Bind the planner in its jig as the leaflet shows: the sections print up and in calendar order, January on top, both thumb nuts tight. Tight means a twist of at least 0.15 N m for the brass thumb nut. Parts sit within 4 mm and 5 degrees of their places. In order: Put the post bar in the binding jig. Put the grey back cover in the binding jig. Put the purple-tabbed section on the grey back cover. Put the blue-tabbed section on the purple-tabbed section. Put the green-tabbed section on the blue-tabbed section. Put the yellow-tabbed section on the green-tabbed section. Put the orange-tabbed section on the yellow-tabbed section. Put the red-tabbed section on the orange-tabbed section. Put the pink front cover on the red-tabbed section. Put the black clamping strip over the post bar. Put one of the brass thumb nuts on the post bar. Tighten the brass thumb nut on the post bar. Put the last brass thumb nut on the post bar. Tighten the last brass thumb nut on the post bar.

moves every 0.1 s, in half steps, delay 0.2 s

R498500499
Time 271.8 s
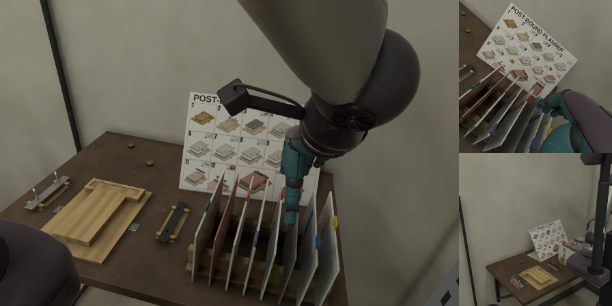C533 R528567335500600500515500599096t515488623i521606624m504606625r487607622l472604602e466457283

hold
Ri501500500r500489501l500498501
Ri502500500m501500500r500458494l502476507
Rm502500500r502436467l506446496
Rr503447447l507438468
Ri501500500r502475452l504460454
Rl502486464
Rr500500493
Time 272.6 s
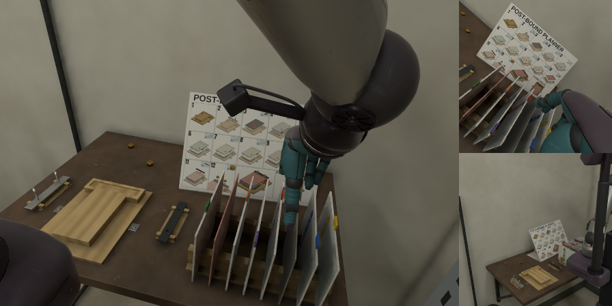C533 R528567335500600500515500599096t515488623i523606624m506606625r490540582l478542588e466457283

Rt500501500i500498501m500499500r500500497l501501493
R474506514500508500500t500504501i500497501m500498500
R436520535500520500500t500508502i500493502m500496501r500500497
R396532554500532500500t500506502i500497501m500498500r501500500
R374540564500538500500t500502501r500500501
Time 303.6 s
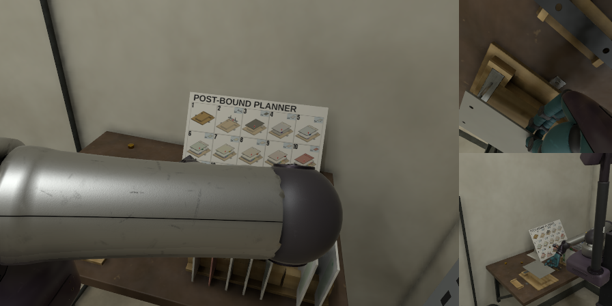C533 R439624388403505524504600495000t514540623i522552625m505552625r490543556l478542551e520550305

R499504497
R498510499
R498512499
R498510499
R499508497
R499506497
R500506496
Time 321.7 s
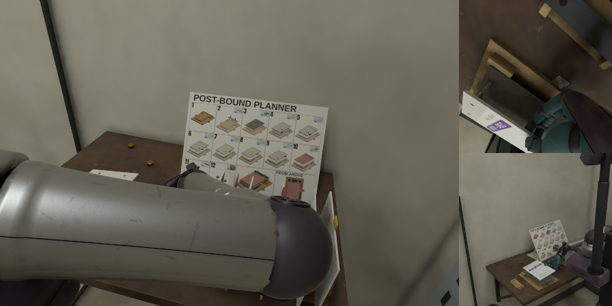C533 R438625388403494523494600498000t515540624i524554625m507554625r490543556l478541551e518558302

R499510497500500500500
R506510501500494500500
R504510500500498500500
R499510497500504500500
R501510498
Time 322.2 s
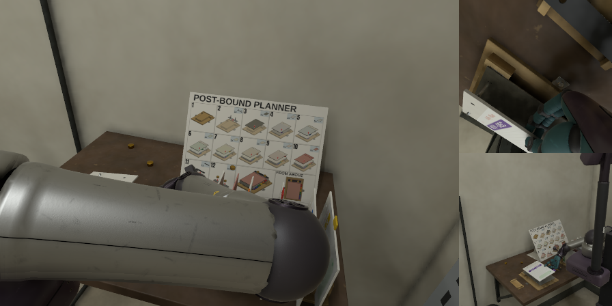C533 R437627388403495522494600498000t515540624i524554625m507554625r490543556l478541551e518560302

R502512496499502502500
R505508498
R505506498499498502500
hold
hold
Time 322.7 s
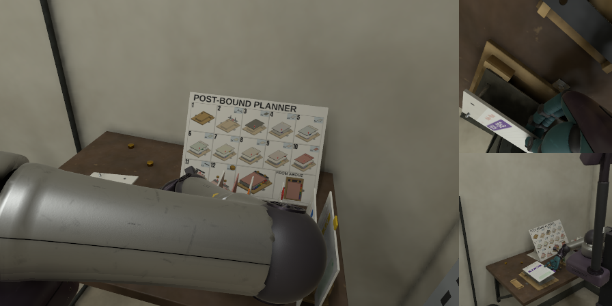C533 R437628388403494523494600498000t515540624i524554625m507554625r490543556l478541551e518561302

hold
R506492501
R506480501
R506478501
hold
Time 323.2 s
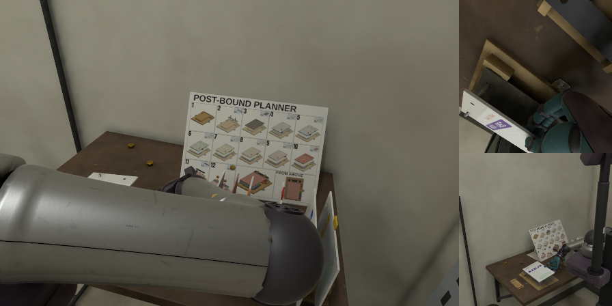C533 R437627388403494523493600498000t515540624i524554625m507554625r490543556l478541551e518560302

hold
hold
hold
hold
R503494497
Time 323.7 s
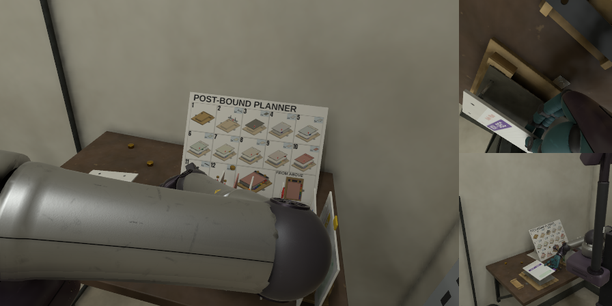C533 R438625388403494523494600498000t515540624i524554625m507554625r490543556l478541551e518559301

R503490497
hold
hold
R499498497
R498502499e500496504
R498504499
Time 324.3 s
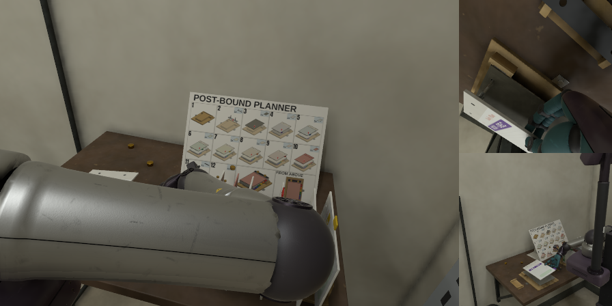C533 R439624388403494523494600498000t515540624i524554625m507554625r490543556l478541551e519558301

R500506500
R502506496
R500506496
R498508495
R499508497
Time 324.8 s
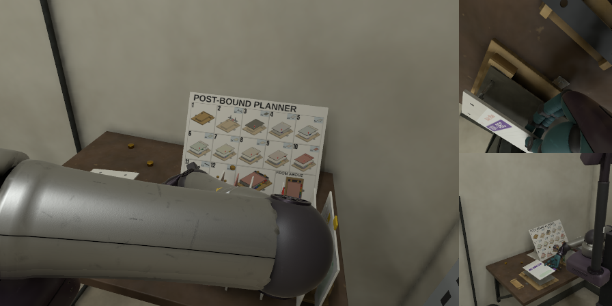C533 R439625388403494523494600498000t515540624i524554625m507554625r490543556l478541551e518558301

R502510501500498500500m499490495
R504510502498496499500
R499512497498500499500
R495512496499506502500
R501512498499504502500
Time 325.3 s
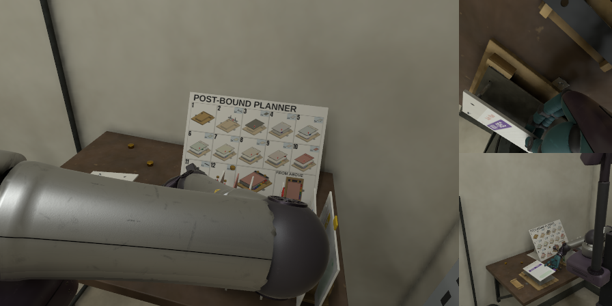C533 R438626388402495522494600498000t515540624i524554625m507554625r490543556l478541551e518559302

R504512500499498502500
R507512499
R503510497500500500500
R504510500
hold
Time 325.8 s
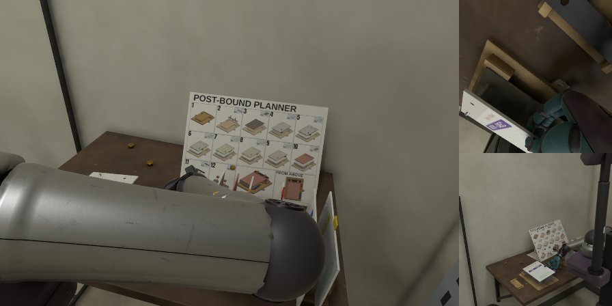C533 R438627388403494522494600498000t515540624i524554625m507554625r490543556l478541551e518560302

R503508497497502501500
hold
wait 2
R506490496
R506480496
R506478496
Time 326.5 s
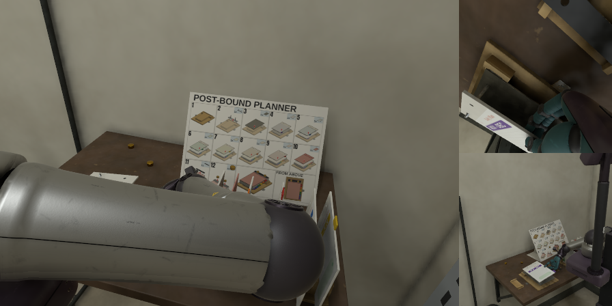C533 R438628388403495523494600498000t515540624i524553625m507554625r490543556l478541551e518560302

hold
hold
hold
R503498499
hold
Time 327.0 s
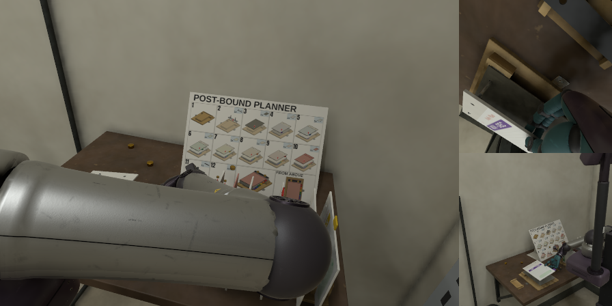C533 R438625388403495523494600497000t515540624i524554625m507554625r490543556l478541551e518558301

R503498499
R503494499
R503488499
R503488499
hold
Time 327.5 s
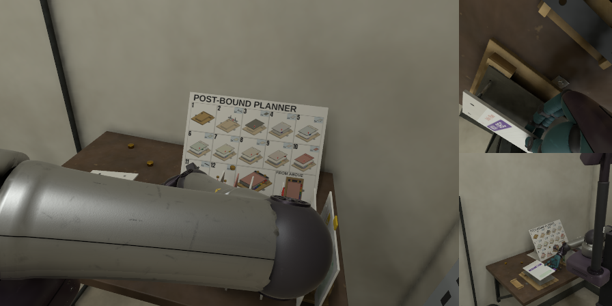C533 R438625388403495523494600497000t515540624i524554625m507554625r490543556l478541551e519558301

R499498497
R499502497
R499506497
R502506496
R501506498t503524490
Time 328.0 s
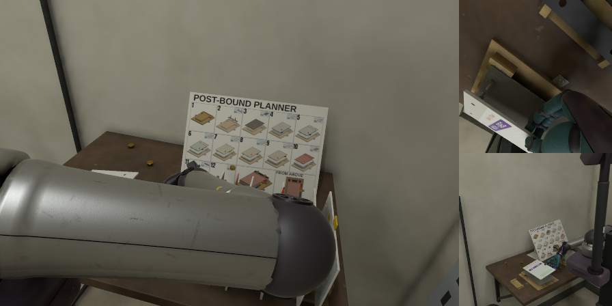C533 R439624388403495523494600497000t515540624i524554625m507554625r490543556l478541551e519557301

R500506500
R497508501
R496510498
R495510496500502500500
R494510495500504500500
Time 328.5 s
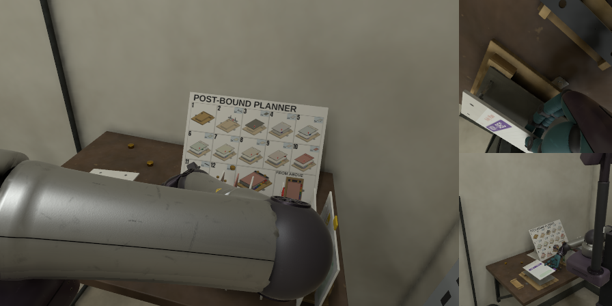C533 R439625388403495523494600498000t515540624i524554625m507554625r490543556l478541551e518558301

R499510497499500502500
R506510501499496502500
R504512500499498502500
R499512497500504500500
R501514498
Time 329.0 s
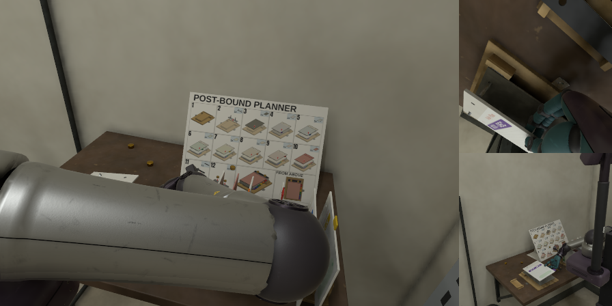C533 R438626388403494522494600498000t515540624i524554625m507554625r490543556l478541551e518560302

R503514497499502502500
R504510495499498502500
hold
hold
R506506501497500501500
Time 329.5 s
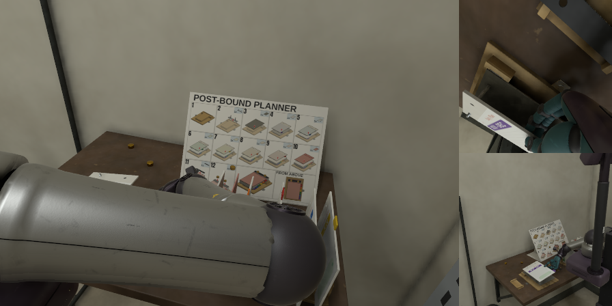C533 R438627388403494523494600499000t515540624i524554625m507554625r490543556l478541551e518561301

hold
hold
R506510501496502485500
R506514501492502470500e508426545
R506514501489500457500e507392567
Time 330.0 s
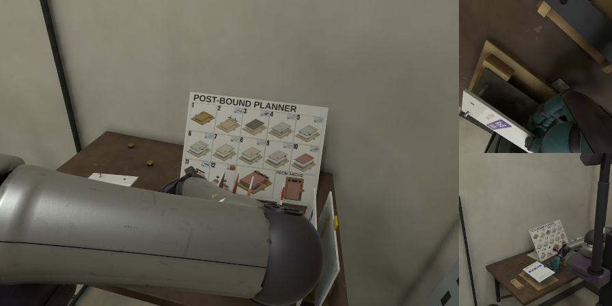C533 R437628388403495523495600497000t515540624i524554625m507554625r490543556l478541551e518560302

R503510499488500453500e498370587
R496510498489500451500m498488494
R496512498489500451500
R496508498489500451500
R496506498488500449500
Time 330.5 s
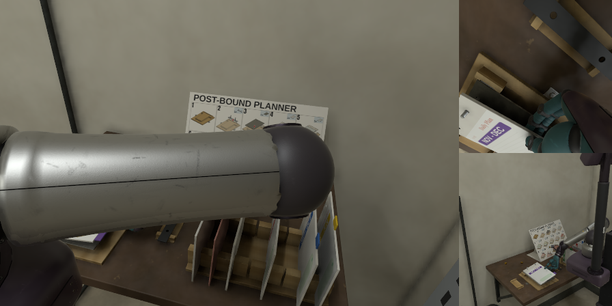C533 R439632388406526522524597490000t514541624i524554625m506554625r490543556l478541551e517538318

R494504499488500449500
R494502499489500451500t504522490m500489494
R496500500492500464500
Rt503517493i498492497m500491495
R502500496t501506498i499497499m500497498
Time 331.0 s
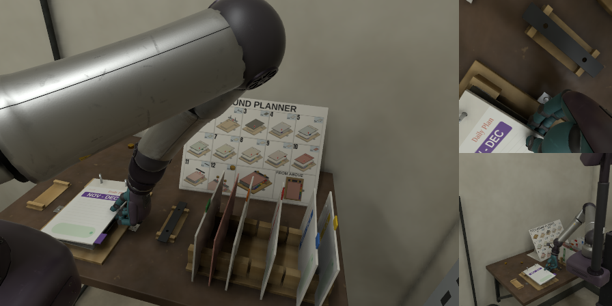C533 R438634388419556519553583483000t514541624i524555625m505555626r490543556l478541551e501512340

R508500493t500498501i500500499m499500500
R519498482t500496500i500502499m499503499
R530496472t500495500i500504499m499504499
R541494464i500503500e525488465
R549486461501500498500m500502500
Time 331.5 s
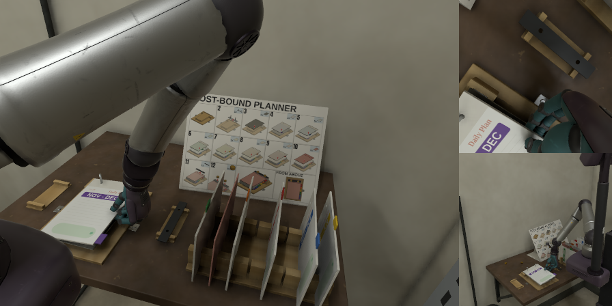C533 R441634387421559519556581482006t514537624i524558625m505558626r490543556l478541551e499509340

R556456464500500491500m501501500r500499502l500499501
R562420471497500483500t501499500r500496504l501497503
R562386480495498473500m501500500r500499505l500498505
R560370488494498471500t501498501m501500500r500499503
R562366493493498468500r500500506l500500502e443380437
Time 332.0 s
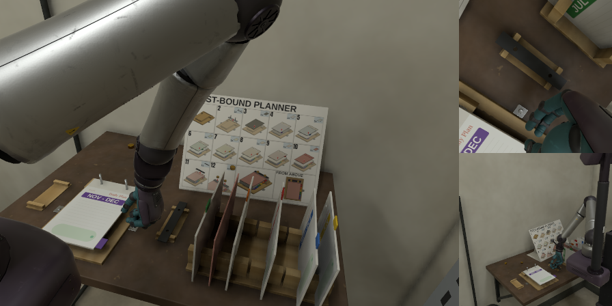C533 R452624381426565518562576482010t515535624i524560625m505560625r490541559l479539554e501498330

R569368498494500471500l500501503e445392433
R581376500494500471500e444406435
R592388500493498468500r500500502e449422439
R608408494493498468500l501500501e457440450
R621432485493498468500
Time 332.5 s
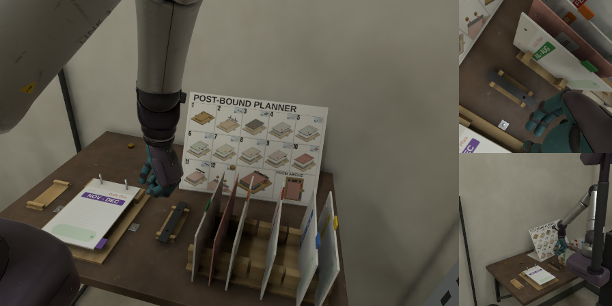C533 R469598380443581514578559478011t515533625i524560625m506560625r490540565l478540558e490477318

R632456476494498469500
R639476471494500471500l500499501
R640488467494500471500
R643494466494500471500
R641498465494500469500
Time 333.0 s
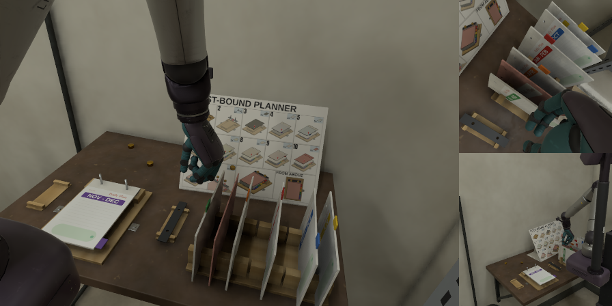C533 R492591376458590510587543477011t515533625i524560625m506560625r490540566l478539559e486471311

R641498465494498469500
R641500465494500469500
R641500465493498468500
R639500464493500468500
R639500464494498469500
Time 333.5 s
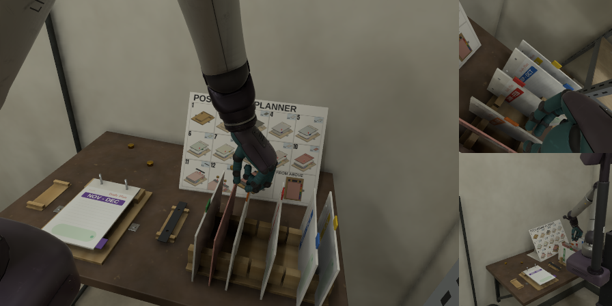C533 R521591369477597505594524476011t515533625i524560625m506560625r490540566l478539559e488472310

R639498464494500469500
R637504465494500469500
R616524472495500473500
R591544478497498479500
R555542485498498486500
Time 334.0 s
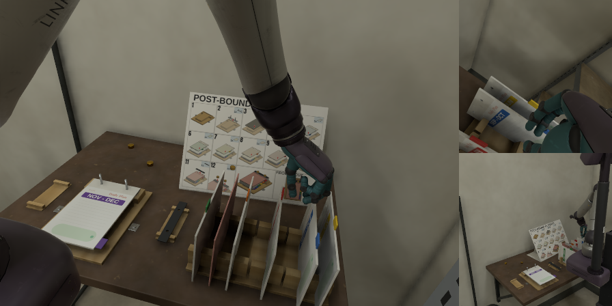C533 R551593362498600500597502476011t515533625i524560625m506560625r490540566l478539559e492476312

R527528493
hold
hold
hold
R491528496
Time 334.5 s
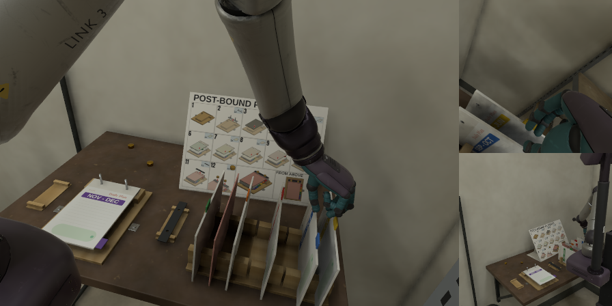C533 R556598361502600500597498477011t515533625i524560625m506560625r490540566l478539559e496481315

R486554496
R485562495
R488550497
R493532497
R497520497
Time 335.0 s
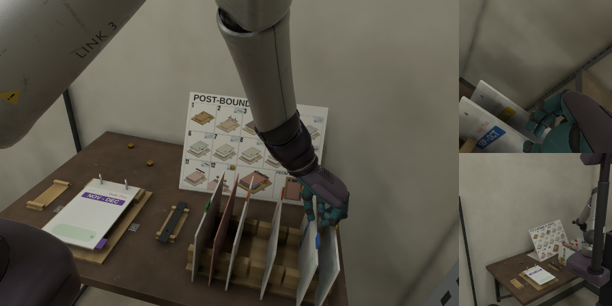C533 R554606361503600500597497477010t515533625i524560625m506557624r490540566l478539559e498485318

R500512496500500500500m500504501
Rm500505502
Rt500506499i500496500m500498501
hold
Rt500506500i499496501m500496501
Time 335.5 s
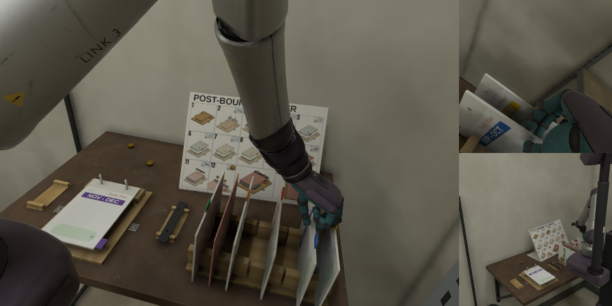C533 R554608361504600499597496477006t515536624i524558625m506556625r490540566l478539559e498486319

R502502496t500500501i499496500m500501500
Rt500499500i500495500
Rt500506498i500497499m500498499
Rt501516494i499495497m500494498r500500498l501501498
Rt503524490i497492495m500491496r500500497
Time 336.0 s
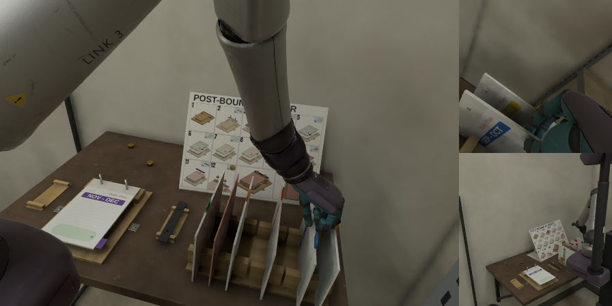C533 R554608361504600499597496477002t515536625i524553626m506553624r490540566l478539559e499486319

Rt503525489i497490495m499490495l501501497
Rt503524490r500500497
Rr500500497l500500498
Rt503523490l500500498
Rr500500497l500500498
hold
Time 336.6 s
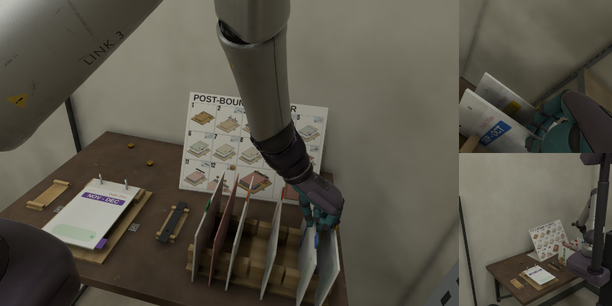C533 R554609361503600499597497477000t515539624i523553624m505553625r490540561l479540555e499486319

Rr500501497l500501498
R502482496
R502450495
R504410495m500489494r500501498l500501498
R503374497
R503352497
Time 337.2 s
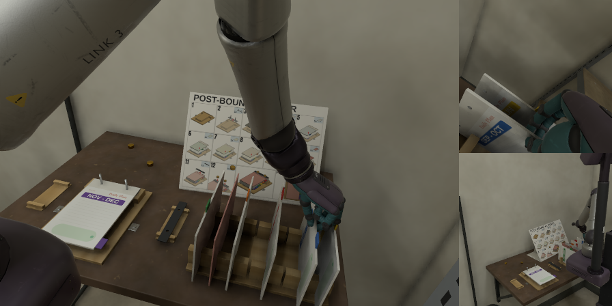C533 R554605360503600499597497477000t515539624i523553624m505553625r490541558l478541553e497483317

R503344497r499501499
R503340497
R503340497
R484358501501500507500
R455388508503500517500
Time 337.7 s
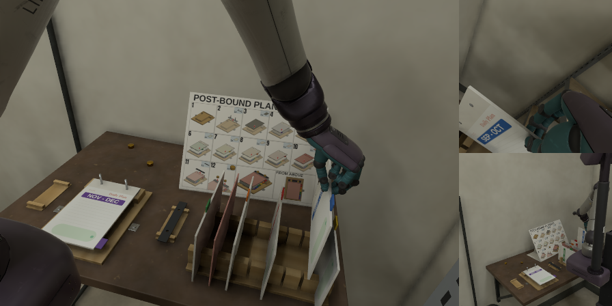C533 R556577360503600500597497477000t515539624i523553625m507553625r490542556l478542551e485469307

R420430516506500531500
R391470523508500541500
R373500528511500549500
R363516530511502553500
R359522530511502553500
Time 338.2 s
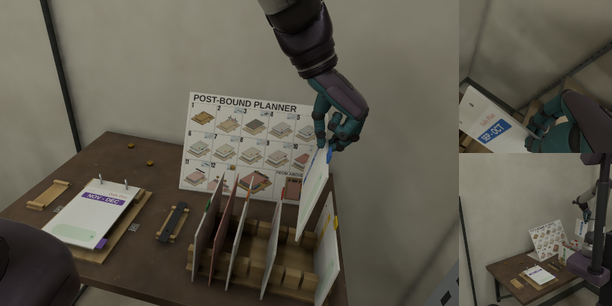C533 R544560363488599503596512477000t515539624i523553625m507553625r490542556l478542551e478463300

R357524529510502555500
R356528531510500555500
R359530530510502555500e533520486
R361536529510502555500e556536479
R364544528510502555500t502523490i499491496r500501500e582558469
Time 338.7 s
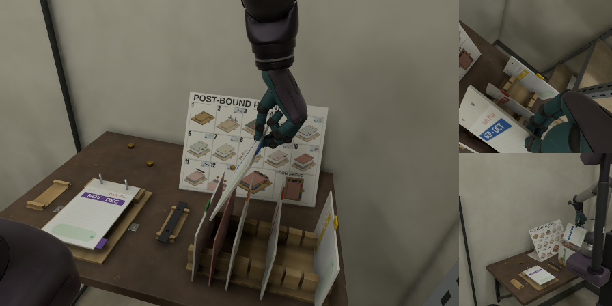C533 R516564370455589510586546478000t515539624i523553625m507552625r490542556l478542551e480464298

R367554527512502556500e606584465
R369562526512502556500e620608467
R374572526513502554500e623626475
R376580527513502554500e615638489
R376586527511502553500e602644502
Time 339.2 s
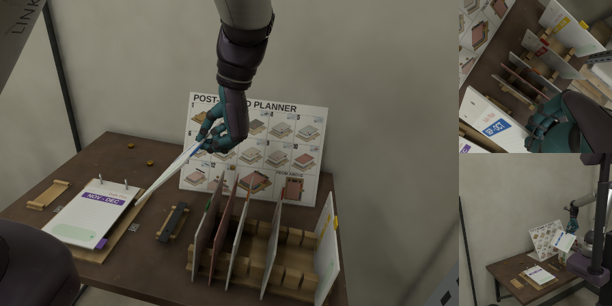C533 R489573376427566516563575482000t516539624i524553624m507552625r490543556l478542551e498479292

R377590525511502553500e593660507
R377590525511502553500e580666517
R377592525511502553500
R377592525511502553500
R377594525511502553500e537688530
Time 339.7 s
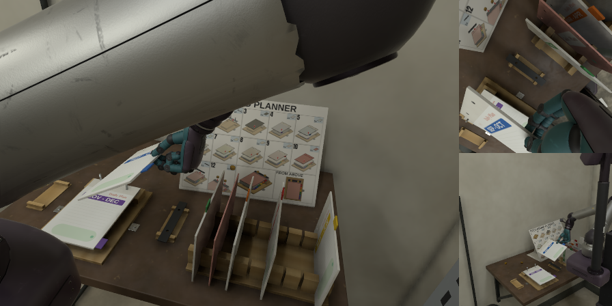C533 R465589382409535521533594488000t516539624i524553624m507552625r490543556l478542551e516509294

R386596523511502549500
R402600517509502544500e507694514
R426600513507502532500i498492497e493664515
R451600506e487628514
R472580503e488576517
